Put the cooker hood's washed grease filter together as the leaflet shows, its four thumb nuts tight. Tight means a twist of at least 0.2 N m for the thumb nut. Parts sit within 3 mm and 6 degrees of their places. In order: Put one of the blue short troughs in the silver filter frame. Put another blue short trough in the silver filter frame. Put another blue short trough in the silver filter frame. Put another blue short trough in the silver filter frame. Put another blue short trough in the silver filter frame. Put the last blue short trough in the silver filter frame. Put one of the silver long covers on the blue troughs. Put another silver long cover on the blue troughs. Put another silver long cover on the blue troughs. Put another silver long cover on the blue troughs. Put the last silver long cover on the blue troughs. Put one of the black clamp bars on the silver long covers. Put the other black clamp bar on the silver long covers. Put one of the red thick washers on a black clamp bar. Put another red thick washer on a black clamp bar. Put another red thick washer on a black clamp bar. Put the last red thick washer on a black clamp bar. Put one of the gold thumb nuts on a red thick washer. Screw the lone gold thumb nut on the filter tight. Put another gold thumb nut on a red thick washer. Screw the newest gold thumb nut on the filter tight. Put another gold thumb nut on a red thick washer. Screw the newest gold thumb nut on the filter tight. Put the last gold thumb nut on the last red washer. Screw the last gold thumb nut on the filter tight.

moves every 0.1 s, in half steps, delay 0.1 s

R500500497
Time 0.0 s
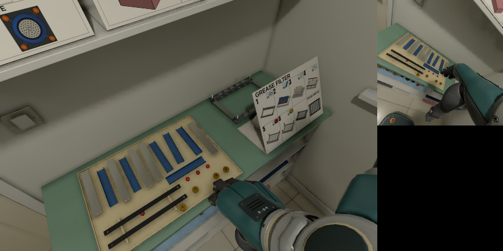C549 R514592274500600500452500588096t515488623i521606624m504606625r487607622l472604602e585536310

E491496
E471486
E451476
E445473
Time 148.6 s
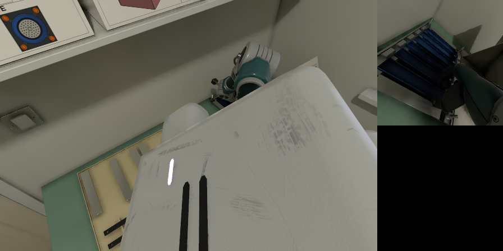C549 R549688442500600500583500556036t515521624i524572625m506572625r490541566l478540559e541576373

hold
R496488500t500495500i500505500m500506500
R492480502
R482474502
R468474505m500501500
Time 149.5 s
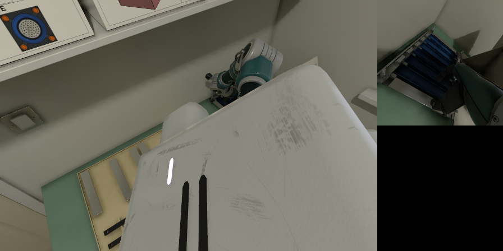C549 R541681444500600500583500556046t515516624i524577625m506578625r490541566l478540559e542575373

R466486503
R478490500
R490494498
hold
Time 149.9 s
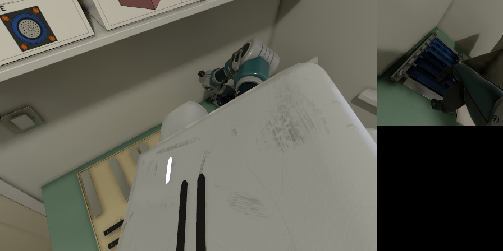C549 R534679446501600500583500556046t515516624i524577625m506578625r490541566l478540559e540575373

hold
R508500504
R520502512
R537502523
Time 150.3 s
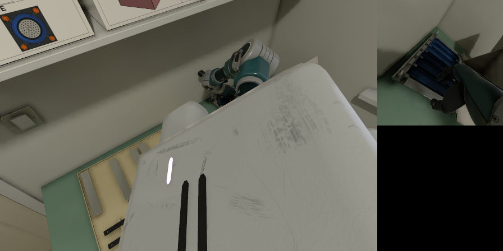C549 R534678446501600500583500556046t515516624i524577625m506578625r490541566l478540559e540575373

R549504531
R555504535
R551504533
R539500525
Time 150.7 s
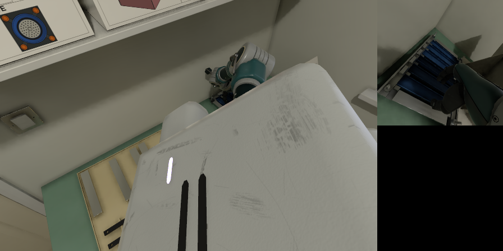C549 R544680453500600499583500556046t515516624i524577625m506578625r490541566l478540559e538579374

R526498517502500500500
R522498512e494528504
R520496514
R518496512
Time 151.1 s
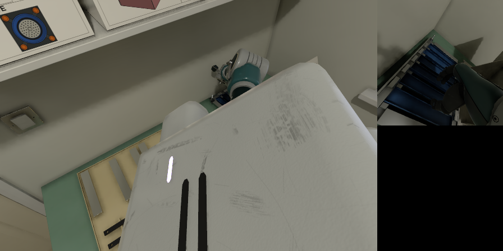C549 R551681458500600500582500557046t515516624i524577625m506578625r490541566l478540559e536583375

R514498510502498500500e552568485
R516506504500500500500e563586475
R524514499e538586479
R522514502500502500500e504566490
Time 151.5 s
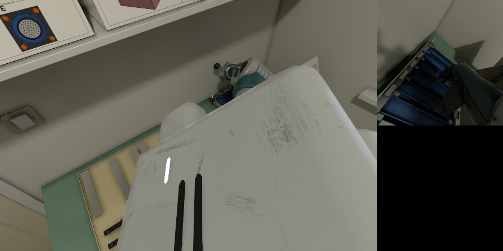C549 R554680462500600500582500557046t515516624i524577625m506578625r490541566l478540559e543592373

R514508506e486548496
R512506506e480548498
R512506504e472550497
R510510498e470544497
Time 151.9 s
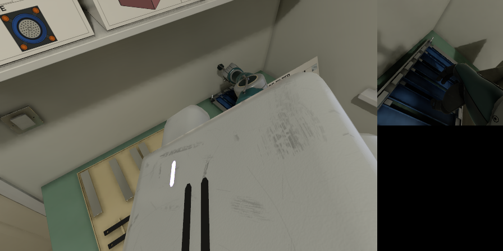C549 R558684465500600500582500557046t515516624i524577625m506578625r490541566l478540559e543603371

hold
R500500492
hold
hold
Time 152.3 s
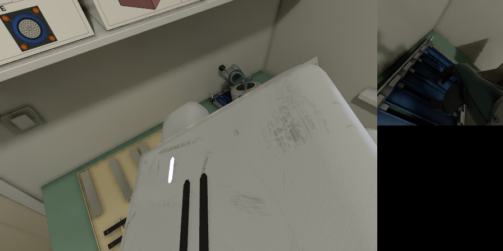C549 R560686465500600500583500556046t515516624i524577625m506578625r490541566l478540559e540608371

hold
R488486480
R475474469e554472489
R459468455e560466485
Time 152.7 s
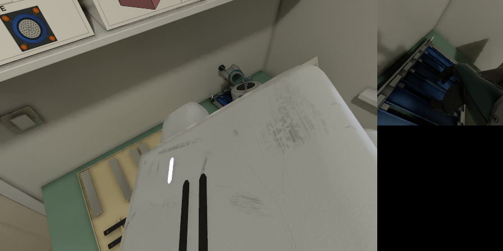C549 R559685465500600500583500556046t515516624i524577625m506578625r490541566l478540559e542606371

R441472445500500500500e546468487
R429480442e530474491
R423484442e516474496
R423490442
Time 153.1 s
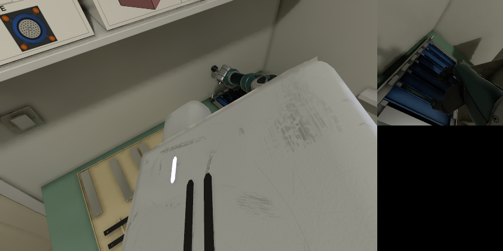C549 R548679455501600501582499557046t515516624i524577625m506578625r490541566l478540559e555598367

R425492442
R427494444
R427496444e490498506
R425498440e488504506
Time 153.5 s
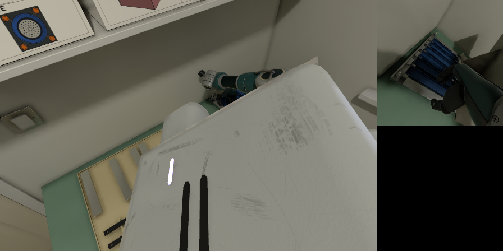C549 R532677444500600501582499557046t515516624i524577625m506578625r490541566l478540559e557593367

R425498438e484504508
R427498440e478500510
R429498442e474502513
R427496442e470502515
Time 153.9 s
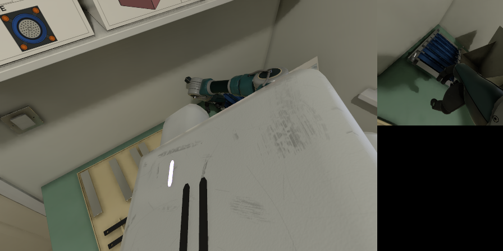C549 R517677431500600501582499557046t515516624i524577625m506578625r490541566l478540559e555593368

R427498442e464502517
R427496442e460502517
R427498442e452500519
R427498442
